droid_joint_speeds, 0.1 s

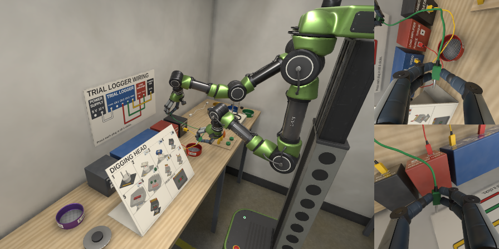R joints -22 46 59 -27 -108 -51, 727 1 212, 34 20 -92, 27 91 30, 10, tips 0 -14 144, 12 13 146, -12 12 146. L joints -12 -11 125 14 -109 16, 470 105 152, 68 -20 -71, -74 -14 -66, 9, tips 0 13 144, 12 -13 146, -12 -14 146. Torso joints 732. Base. Camera 140 1045 766, 36 -81 -47, -91 -42 4

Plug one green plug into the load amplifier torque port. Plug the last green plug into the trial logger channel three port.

[0.06, -0.07, 0.11, 0.15, -0.01, -0.36, 1.00, 0.000, 0.000, 0.000, 0.000, 0.000, 0.000, 0.000, 0.000, 0.000, -0.01, 0.09, -0.15, -0.28, -0.03, -0.72, 1.00, 0.000, 0.000, 0.000, 0.000, 0.000, 0.000, 0.000, 0.000, 0.000, 0.000, 0.000, 0.000, 0.00]
